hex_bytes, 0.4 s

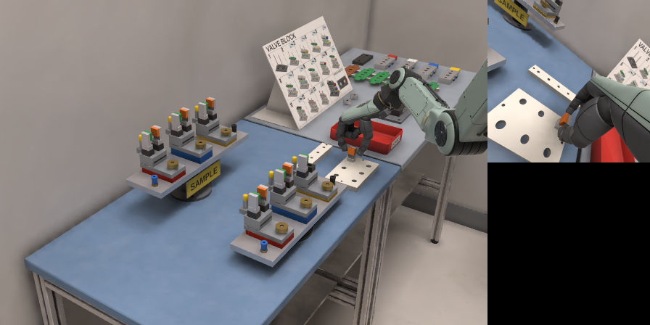R 326 845 1557, 0 100 0, -83 0 56, 16, tips 19 32 149, 20 81 150, 8 52 89, -13 48 80. Base. Camera 1763, 0 50 87, 100 0 0

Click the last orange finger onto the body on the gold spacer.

8058088217FC7E5856F7480286180080979880F800800800800800800800800800
